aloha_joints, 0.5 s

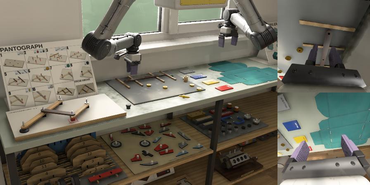R joints -36 17 35 133 33 -106 -12, 165 -447 189, 0 0 -100, 0 -100 0, 94. L joints 5 37 -56 118 23 -89 -33, 258 162 78, 0 1 -100, 100 -6 0, 35. Torso joints 501. Base. Camera -1130 929 600, 80 -47 -38, -50 -87 2
[0.085, 0.639, -0.976, 2.059, 0.408, -1.560, -0.578, 0.37, -0.620, 0.301, 0.609, 2.313, 0.584, -1.853, -0.214, 1.00, 0.501, 0.000, 0.000, 0.000]

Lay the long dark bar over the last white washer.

[0.116, 0.544, -0.987, 1.979, 0.382, -1.579, -0.545, 0.37, -0.620, 0.300, 0.610, 2.313, 0.585, -1.853, -0.215, 1.00, 0.501, 0.000, 0.000, 0.000]
